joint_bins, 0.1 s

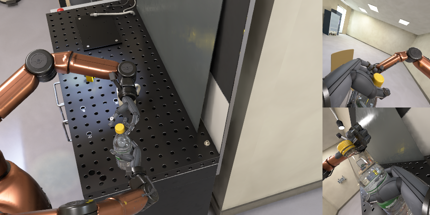R joints 15 62 18 86 -117 -65 129, 489 50 175, -61 79 0, 79 61 0, 42, tips 12 9 106, 17 65 105, 3 63 105, -11 66 103. L joints 30 60 55 68 12 76 -16, 498 36 289, -75 -59 -29, -61 79 -1, 37, tips 13 -6 104, 12 -73 105, 5 -37 62, -8 -34 56. Torso joints 130. Camera 398 -735 1260, 20 63 -75, 95 -31 0

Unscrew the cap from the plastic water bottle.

128 128 128 128 128 128 128 87 128 128 128 128 128 128 128 128 128 128 128 128 128 128 128 128 128 128 128 117 128 128 128 128 128 128 128 128 128 128 128 128 128
